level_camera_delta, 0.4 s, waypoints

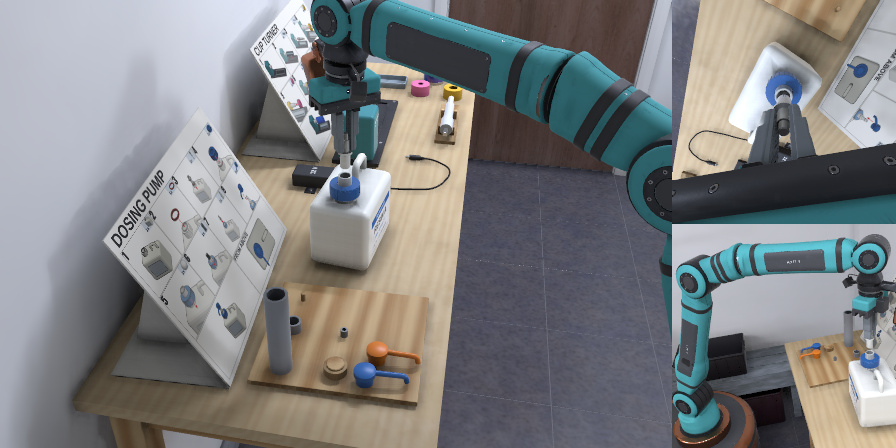R 11 572 1069, 0 100 0, -89 0 -45, 12. Camera 815, 0 57 82, 100 1 0

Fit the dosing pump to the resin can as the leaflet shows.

R501513502500500500488
